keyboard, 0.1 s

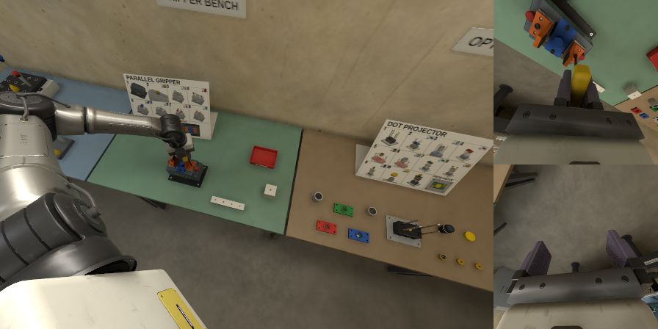R 469 532 -236, 0 100 0, 71 0 -71, 94. L -250 720 397, 0 100 0, 97 0 24, 17. Base. Head 45 64. Camera 941, 0 90 44, 100 0 0

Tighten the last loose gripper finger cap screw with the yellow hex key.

L> d1 f1 e13 x10
